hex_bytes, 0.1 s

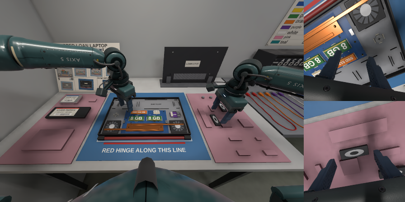R 306 349 310, 0 100 0, -1 0 100, 75. L -117 321 330, 1 100 1, -74 0 67, 51. Base. Head -2 41. Camera 403, 0 66 75, 100 0 0

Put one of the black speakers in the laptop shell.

8008008008008008005179118D67F380180D916897800800800800800
